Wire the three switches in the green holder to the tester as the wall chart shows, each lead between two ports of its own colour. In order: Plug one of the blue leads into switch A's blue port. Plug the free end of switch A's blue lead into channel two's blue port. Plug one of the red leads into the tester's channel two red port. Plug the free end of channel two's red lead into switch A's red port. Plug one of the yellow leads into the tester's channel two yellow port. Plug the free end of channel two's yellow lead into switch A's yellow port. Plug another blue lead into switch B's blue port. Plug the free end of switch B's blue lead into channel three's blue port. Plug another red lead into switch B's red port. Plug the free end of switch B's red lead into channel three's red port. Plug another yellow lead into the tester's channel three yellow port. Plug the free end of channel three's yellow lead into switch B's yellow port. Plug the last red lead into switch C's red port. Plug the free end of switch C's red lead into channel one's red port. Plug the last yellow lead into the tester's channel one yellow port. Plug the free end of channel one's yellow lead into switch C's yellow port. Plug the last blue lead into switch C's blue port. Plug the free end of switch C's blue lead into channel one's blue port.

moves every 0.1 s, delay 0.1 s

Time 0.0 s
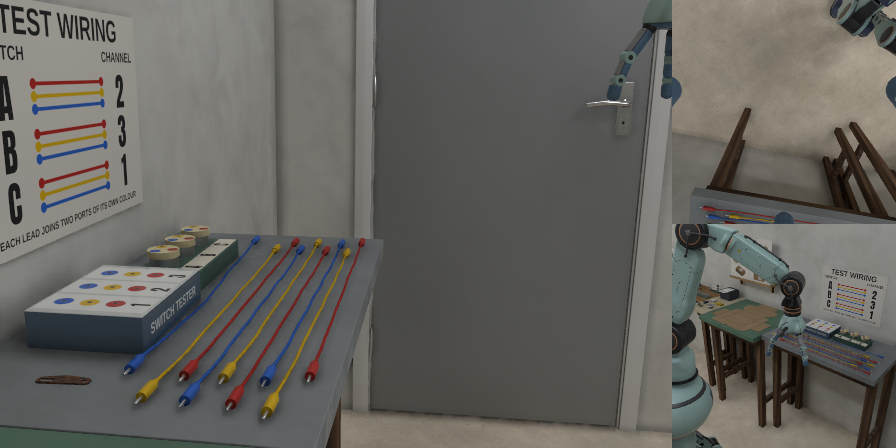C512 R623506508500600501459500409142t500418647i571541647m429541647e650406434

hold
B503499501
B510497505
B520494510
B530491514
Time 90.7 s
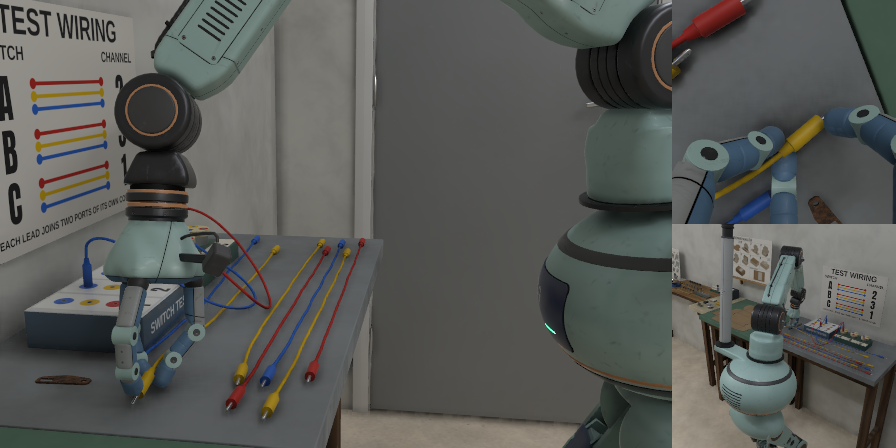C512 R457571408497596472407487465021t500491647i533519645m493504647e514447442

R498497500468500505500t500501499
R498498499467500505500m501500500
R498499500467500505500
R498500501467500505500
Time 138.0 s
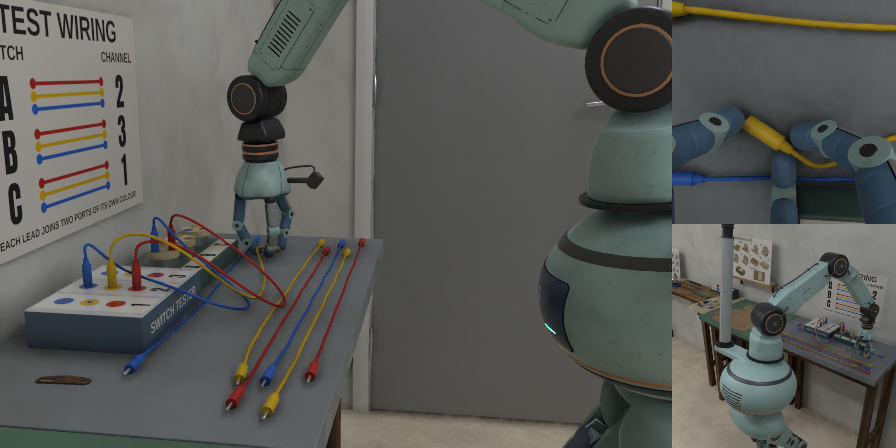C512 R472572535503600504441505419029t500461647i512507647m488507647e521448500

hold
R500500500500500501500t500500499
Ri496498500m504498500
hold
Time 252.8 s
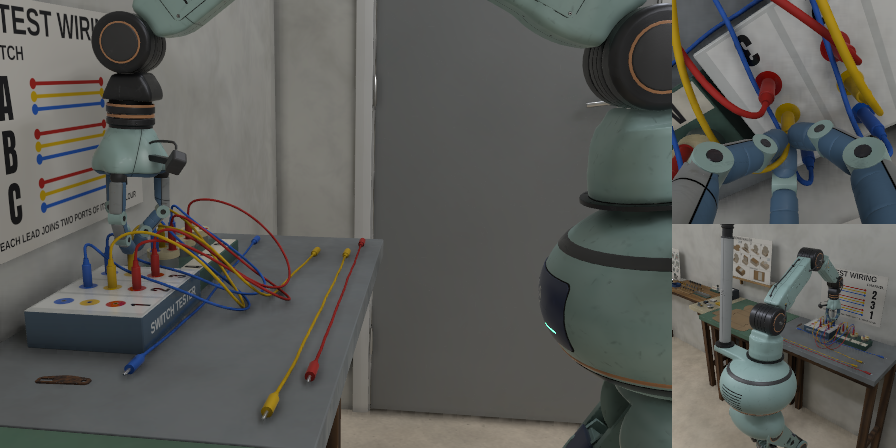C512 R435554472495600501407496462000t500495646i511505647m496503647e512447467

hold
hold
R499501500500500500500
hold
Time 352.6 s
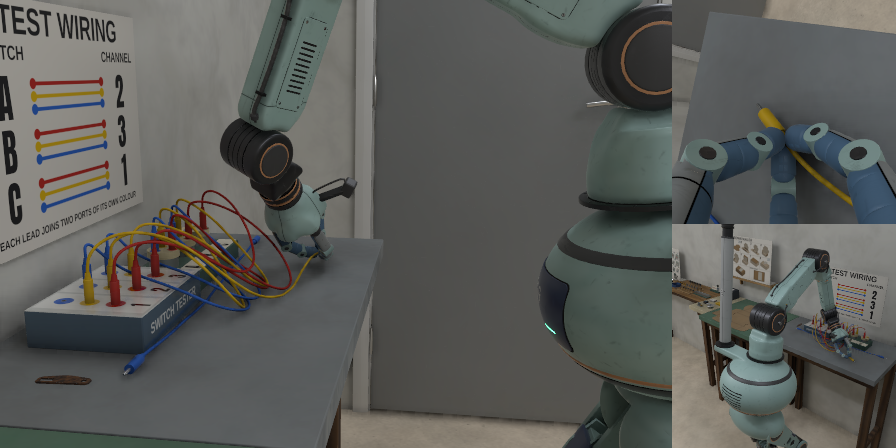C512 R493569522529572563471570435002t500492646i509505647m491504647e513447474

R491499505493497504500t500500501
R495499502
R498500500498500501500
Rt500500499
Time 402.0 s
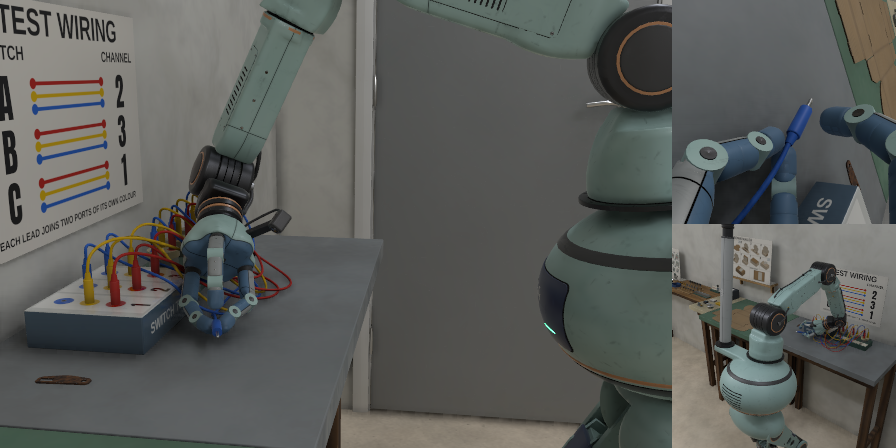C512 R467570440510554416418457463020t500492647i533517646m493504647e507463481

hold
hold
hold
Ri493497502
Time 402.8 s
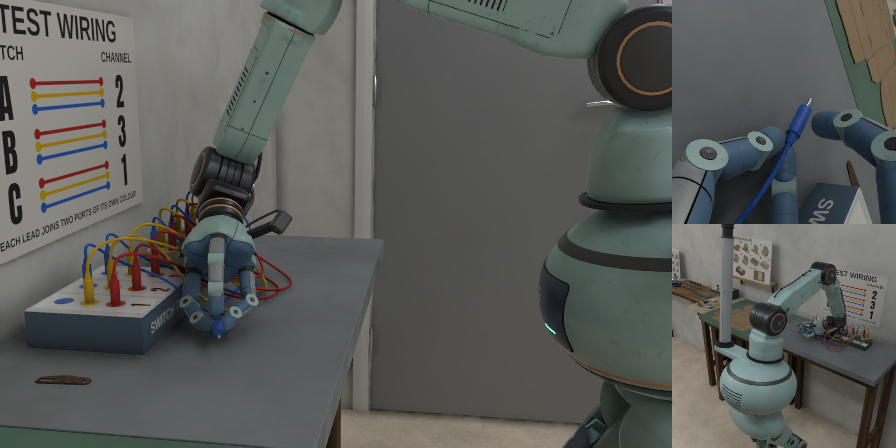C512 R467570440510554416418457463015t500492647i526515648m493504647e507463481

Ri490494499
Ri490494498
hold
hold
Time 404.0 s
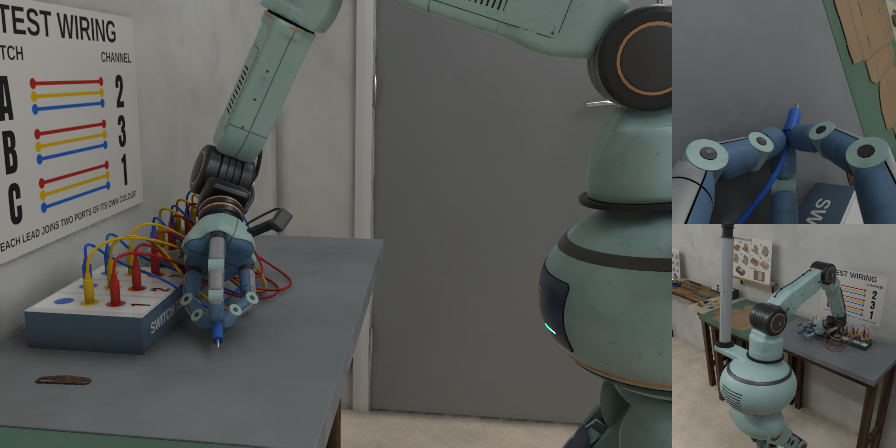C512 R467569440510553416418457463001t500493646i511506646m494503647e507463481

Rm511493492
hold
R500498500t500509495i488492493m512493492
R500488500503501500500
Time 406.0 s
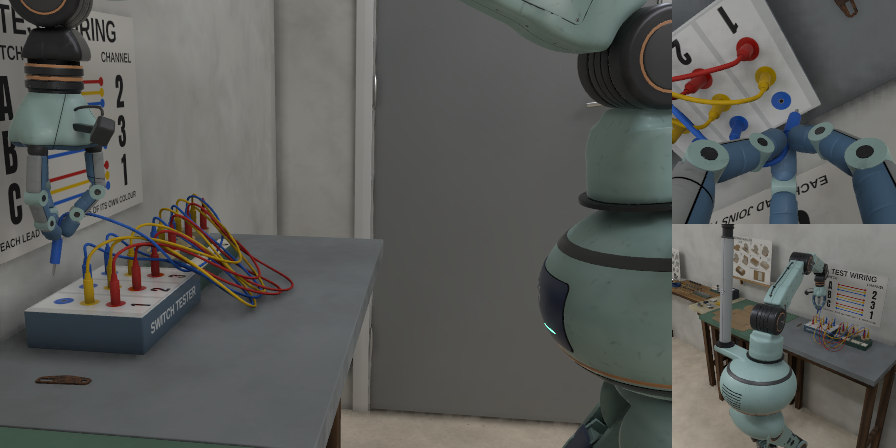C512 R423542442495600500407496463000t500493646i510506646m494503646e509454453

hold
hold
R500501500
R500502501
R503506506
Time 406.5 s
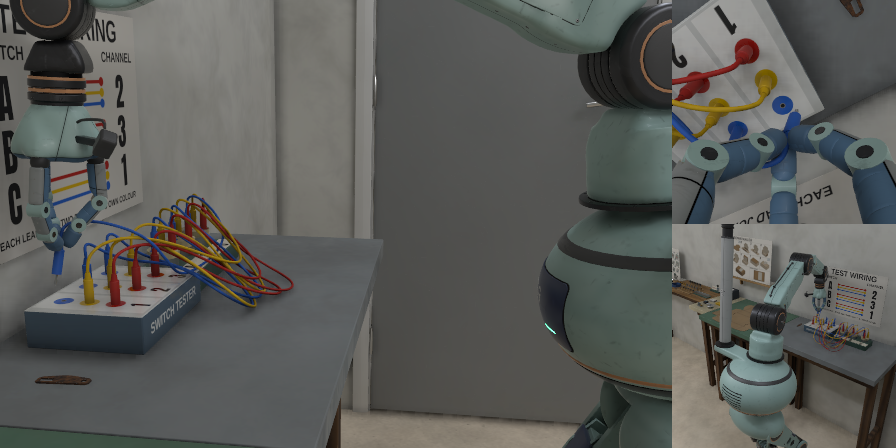C512 R424545442495600501407495463000t500493646i510506646m494503646e508455453

R505509511
R504509509
R502507503
Rt500505498i493495496m507496496
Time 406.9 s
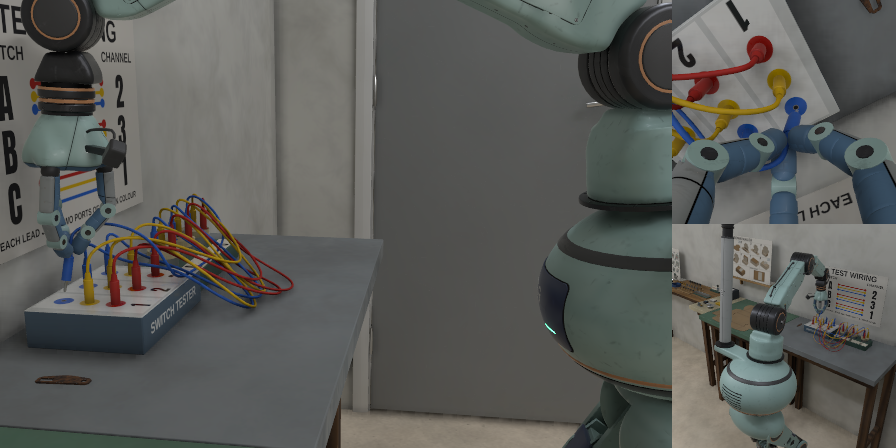C512 R425549445495600501407495463000t500493646i510506646m495503646e509454454

Rt500506497i491495495m508495495
R500500500
Rt500505498i493496497m506497497
hold
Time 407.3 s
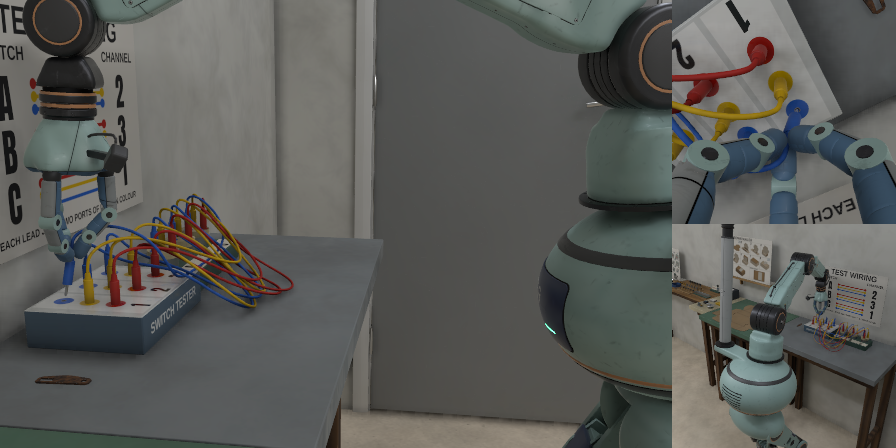C512 R425549445495600501407495463000t500494646i510506646m495503646e508455454

R499501500
R499502501
R499503501
R499503501
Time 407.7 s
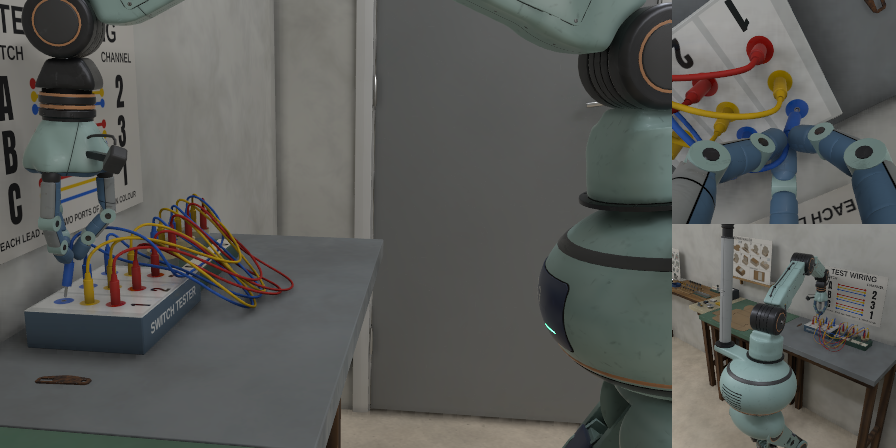C512 R425550446495600501407496463000t500494646i510506647m494503646e508455454

R499503501
R499503500
R498503499
R498503498
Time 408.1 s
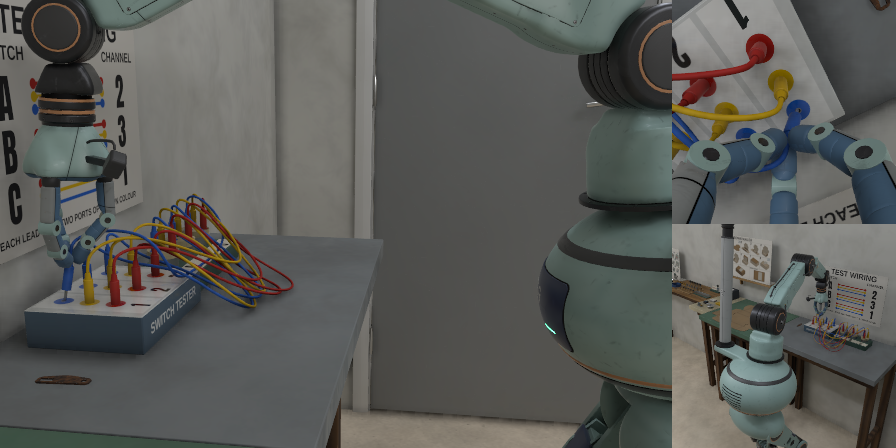C512 R425551446495600501407496463000t500494646i510506647m494503646e508456455

R497503496i492495495m507496495
R497504495t500506497i491494495m509495495
R497507496t500507496i490494494m510494494
R497509497t500508496i489493494
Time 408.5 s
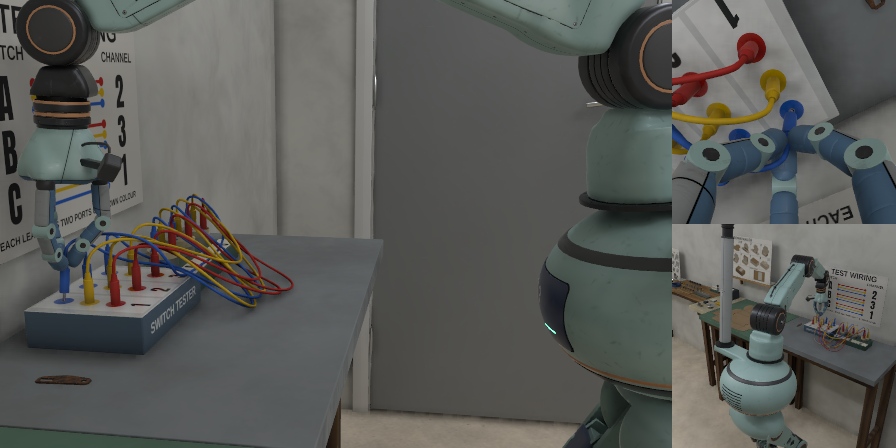C512 R423552445495600501407495463000t500494646i510506646m495503646e507458454

R498511498i488492493m512493493
R499512499t500510495i487492492m513492492
R500511499
hold
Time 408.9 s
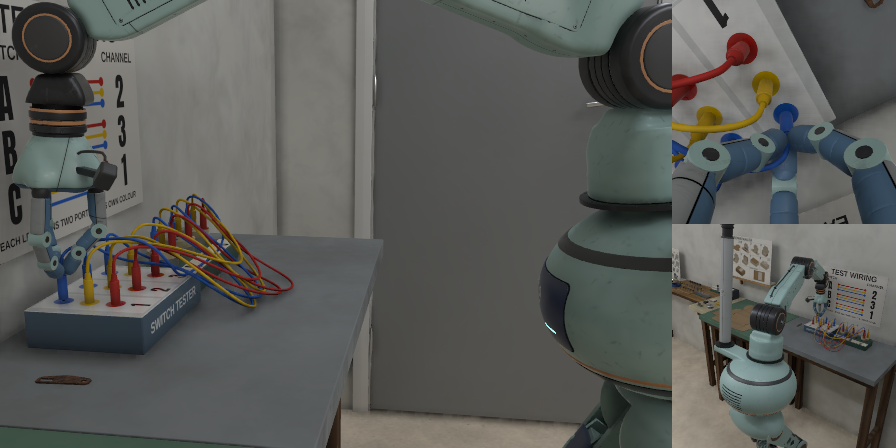C512 R422554444494600501407495463000t500494646i510506646m495503646e506460453

R500507500
hold
R499501500500500500500
hold
hold
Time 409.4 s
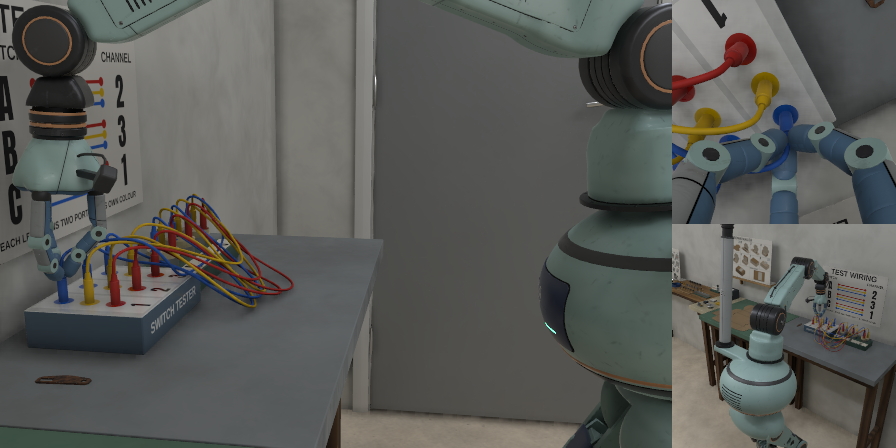C512 R422554444494600501407495463000t500494646i510506646m495503646e506460453

hold
hold
R500500500
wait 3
R500501500t500509495m511493492
R500504500t500503497i492496495m505497495
R501507500t500492499i502501498m494504499
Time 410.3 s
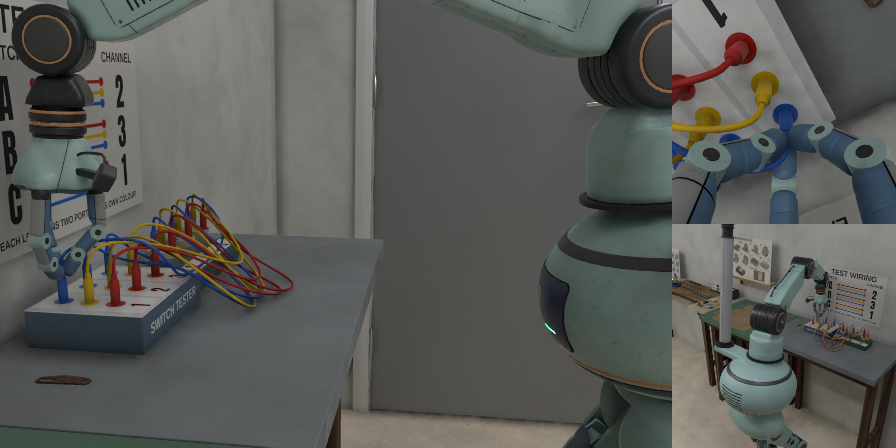C512 R422554444494600501407495463000t500494646i510506646m495503646e506460453

Rt500485500i508505500m486508500
R500505500500500499500t500484501i510506501m485509502
Ri509505502m488507502
Rt500496501i504502501m495503501
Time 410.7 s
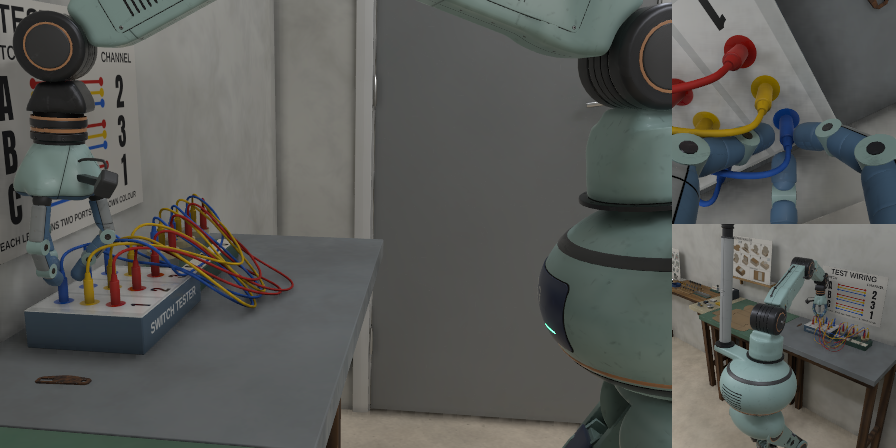C512 R422556444495600501407495463020t500481646i516509646m485508645e506461453

hold
hold
R500499500
R500497500
R500492500
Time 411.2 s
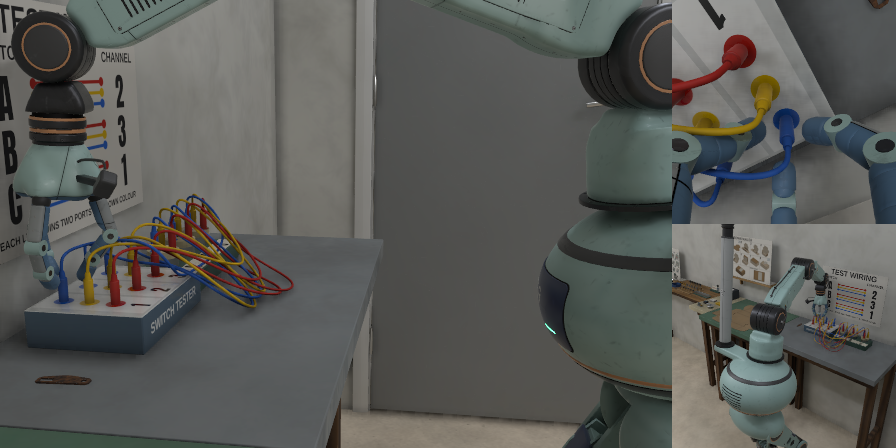C512 R422556444495600501407496463030t500477647i520511647m480511647e506461453

R500486500
R501476501
R505465501
R515453499
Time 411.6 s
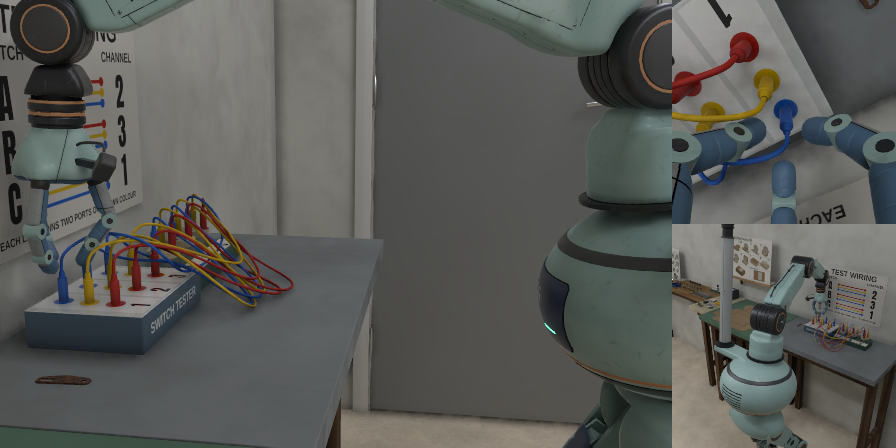C512 R422550444495600501407495463030t500477647i520511647m480511647e507458454

R526447496
R541457494
R553472492
R561484491
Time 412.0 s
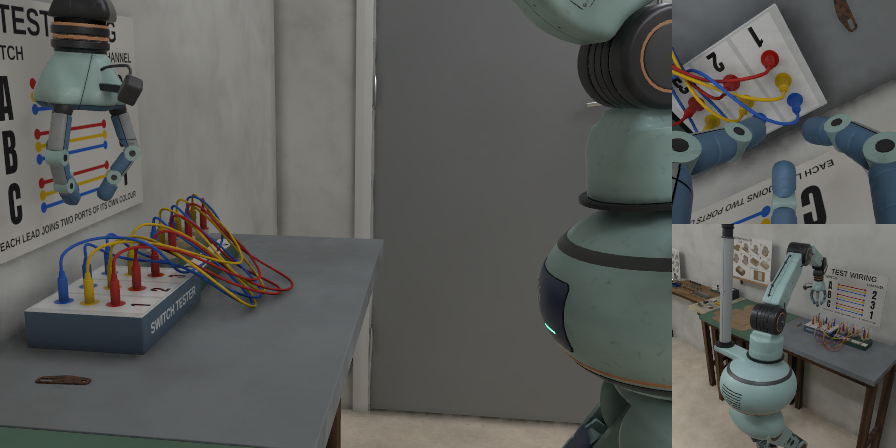C512 R433530442494600501407495463030t500477647i520511647m480511647e518439454

R564491491
R557494491
R547495492
R534497494
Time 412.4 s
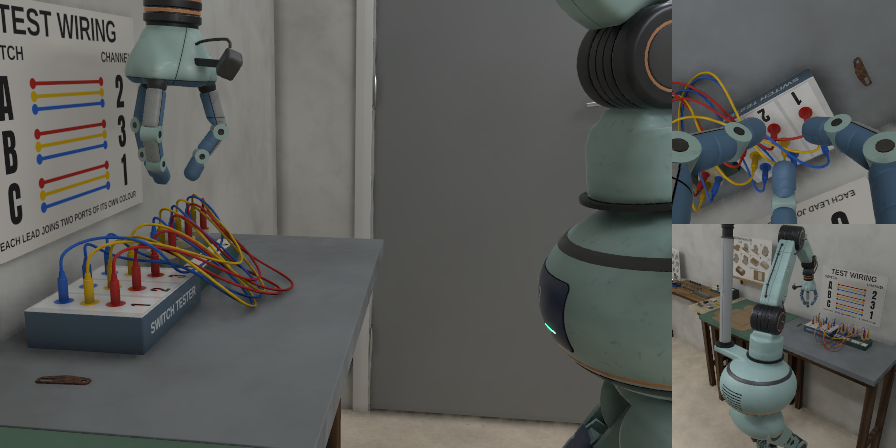C512 R459525438494600501407494463030t500477647i520511647m480511647e537420454

R523498496
R512499498
hold
R500501500
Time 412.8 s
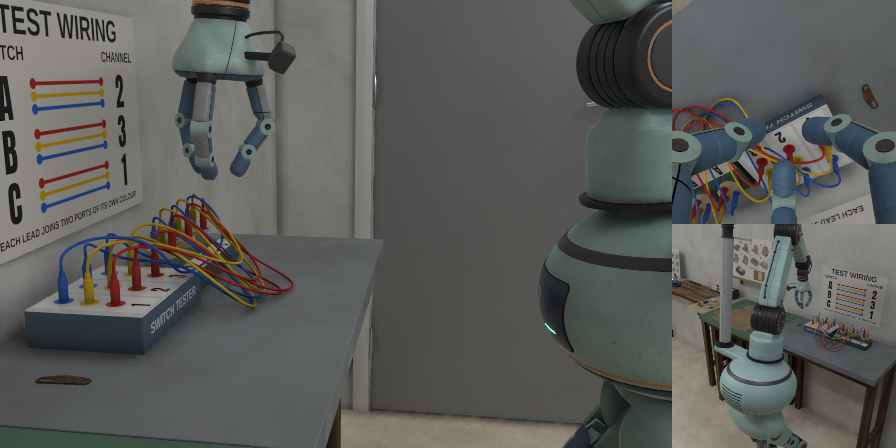C512 R470524437494600501407495463030t500477647i520511647m480511647e544415455

hold
hold
hold
hold
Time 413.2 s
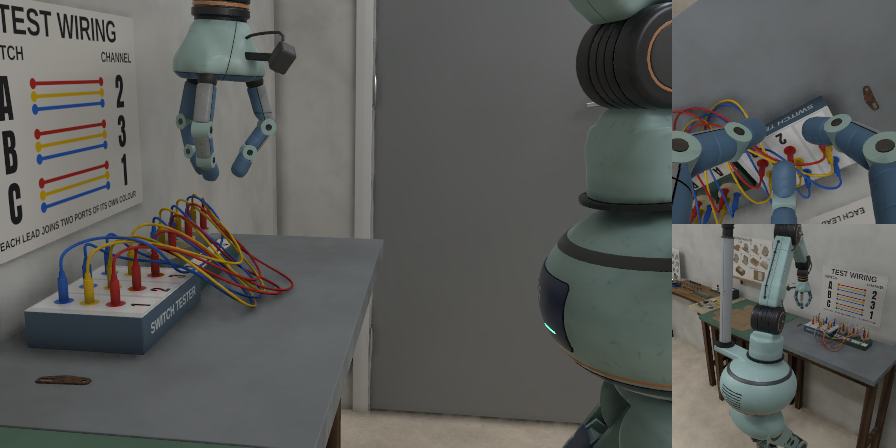C512 R470524437495600501407496463030t500477647i520511647m480511647e544415455

hold
hold
hold
hold
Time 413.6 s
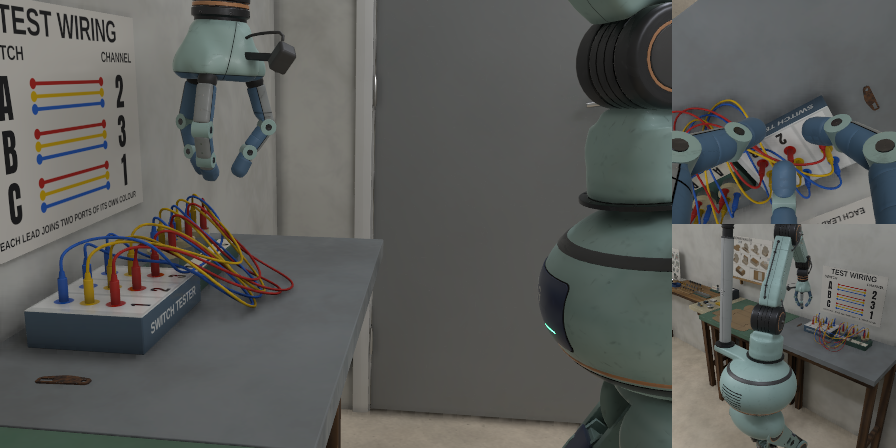C512 R470524437495600501407496463030t500477647i520511647m480511647e544415455

hold
hold
hold
hold
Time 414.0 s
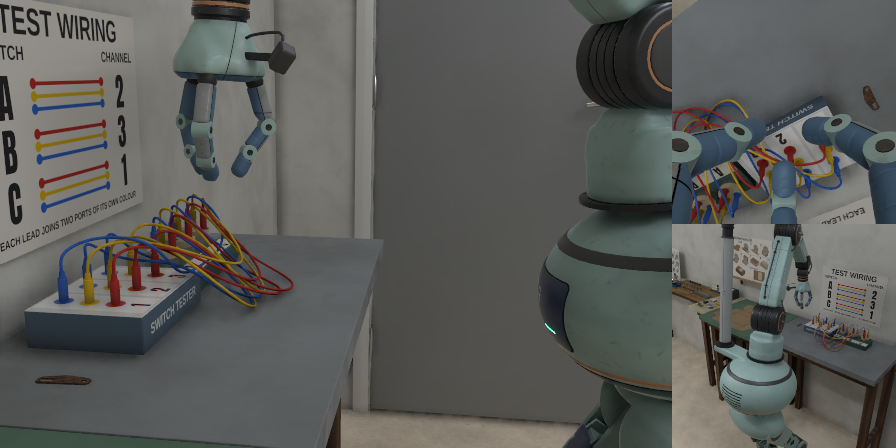C512 R470524437495600501407496463030t500477647i520511647m480511647e544415455

done
